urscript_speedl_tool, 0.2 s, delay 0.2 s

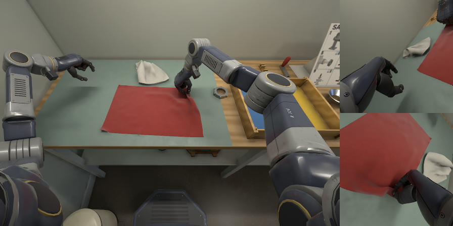R 88 546 512, 39 92 -1, -92 39 4, 0, tips 16 42 123, 16 55 125, 7 45 63, -10 43 56, -22 42 51. L -382 448 536, 20 94 28, -54 35 -77, 24, tips 15 -20 124, 15 -74 126, 7 -43 74, -10 -40 66, -21 -39 59. Base. Head 0 55. Camera 1431, 0 82 57, 100 0 0

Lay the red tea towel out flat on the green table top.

speedl(in_tool([0.004, 0.000, 0.003, 0.00, 0.00, 0.00]), a=5) # right
rq_move(255) # right
set_thumb([0.000, 0.000, 0.000]) # right
set_index([0.000, 0.000, 0.000]) # right
set_middle([0.000, 0.000, 0.000]) # right
set_ring([0.000, 0.000, 0.000]) # right
set_little([0.000, 0.000, 0.000]) # right
speedl(in_tool([0.000, 0.000, 0.000, 0.00, 0.00, 0.00]), a=5) # left
rq_move(191) # left
set_thumb([0.000, 0.000, 0.000]) # left
set_index([0.000, 0.000, 0.000]) # left
set_middle([0.000, 0.000, 0.000]) # left
set_ring([0.000, 0.000, 0.000]) # left
set_little([0.000, 0.000, 0.000]) # left
set_base([0.000, 0.000, 0.00])
set_head([0.00, 0.00])
